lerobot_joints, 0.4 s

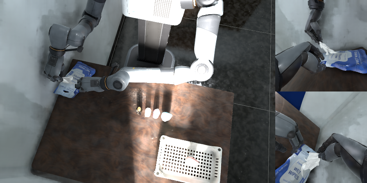R joints -4 22 4 136 9 -91 15, 475 -353 142, 9 -11 -99, 98 -15 11, 0, tips 13 42 123, 24 51 125, 6 49 126, -13 48 121. L joints 59 23 -84 94 25 -12 47, 469 -254 81, 3 -52 -86, -31 81 -50, 14, tips 17 -31 123, 25 -62 124, 6 -62 125, -13 -40 67. Torso joints 614. Camera 762 92 1019, -33 -8 -94, -23 97 0
{"right_j1.pos": -3.7, "right_j2.pos": 21.6, "right_j3.pos": 4.4, "right_j4.pos": 136.2, "right_j5.pos": 8.7, "right_j6.pos": -91.1, "right_j7.pos": 14.9, "right_grip.pos": 0, "right_thumb_x.pos": 13.4, "right_thumb_y.pos": 42.2, "right_thumb_z.pos": 123.0, "right_index_x.pos": 23.8, "right_index_y.pos": 51.4, "right_index_z.pos": 125.2, "right_middle_x.pos": 5.6, "right_middle_y.pos": 49.0, "right_middle_z.pos": 125.7, "right_ring_x.pos": -12.6, "right_ring_y.pos": 47.9, "right_ring_z.pos": 120.7, "left_j1.pos": 59.2, "left_j2.pos": 23.2, "left_j3.pos": -83.6, "left_j4.pos": 93.6, "left_j5.pos": 24.7, "left_j6.pos": -12.2, "left_j7.pos": 47.2, "left_grip.pos": 15, "left_thumb_x.pos": 17.0, "left_thumb_y.pos": -31.4, "left_thumb_z.pos": 123.4, "left_index_x.pos": 24.9, "left_index_y.pos": -61.9, "left_index_z.pos": 124.3, "left_middle_x.pos": 5.6, "left_middle_y.pos": -62.5, "left_middle_z.pos": 125.1, "left_ring_x.pos": -13.1, "left_ring_y.pos": -40.5, "left_ring_z.pos": 66.9, "t1.pos": 613.8}

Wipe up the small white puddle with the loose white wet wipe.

{"right_j1.pos": -0.4, "right_j2.pos": 22.1, "right_j3.pos": 3.9, "right_j4.pos": 132.2, "right_j5.pos": 8.7, "right_j6.pos": -89.9, "right_j7.pos": 15.2, "right_grip.pos": 0, "right_thumb_x.pos": 22.0, "right_thumb_y.pos": 75.8, "right_thumb_z.pos": 105.2, "right_index_x.pos": 21.9, "right_index_y.pos": 27.9, "right_index_z.pos": 114.4, "right_middle_x.pos": 5.6, "right_middle_y.pos": 37.3, "right_middle_z.pos": 118.8, "right_ring_x.pos": -13.0, "right_ring_y.pos": 47.8, "right_ring_z.pos": 120.7, "left_j1.pos": 56.5, "left_j2.pos": 18.0, "left_j3.pos": -82.2, "left_j4.pos": 93.3, "left_j5.pos": 21.5, "left_j6.pos": -16.5, "left_j7.pos": 47.1, "left_grip.pos": 15, "left_thumb_x.pos": 16.9, "left_thumb_y.pos": -30.5, "left_thumb_z.pos": 123.5, "left_index_x.pos": 24.9, "left_index_y.pos": -62.0, "left_index_z.pos": 124.3, "left_middle_x.pos": 5.6, "left_middle_y.pos": -62.4, "left_middle_z.pos": 125.1, "left_ring_x.pos": -13.2, "left_ring_y.pos": -40.5, "left_ring_z.pos": 67.0, "t1.pos": 613.9}
